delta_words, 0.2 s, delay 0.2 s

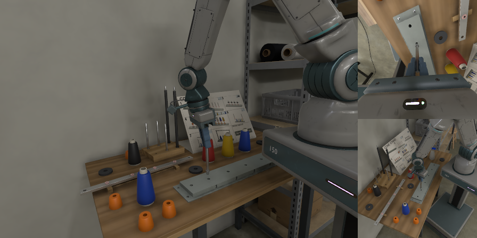R 81 239 631, 18 98 4, -26 1 97, 9. Base. Camera 392, -1 23 97, 100 5 0

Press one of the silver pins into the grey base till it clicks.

R right 3 down 12 near 1 close 9 B500500500
